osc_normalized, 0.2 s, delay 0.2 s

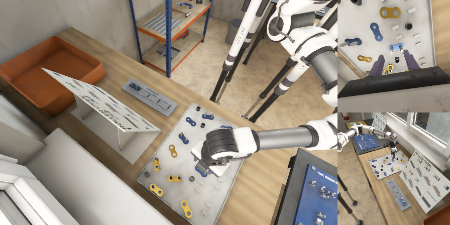R 747 5 880, 0 0 -100, 16 99 0, 54. Base. Camera 928 -24 1473, -42 -30 -86, -58 81 0

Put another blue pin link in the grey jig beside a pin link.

[-0.002, 0.003, -0.014, 0.000, 0.000, 0.000, 0.02, 0.000, 0.000, 0.000]
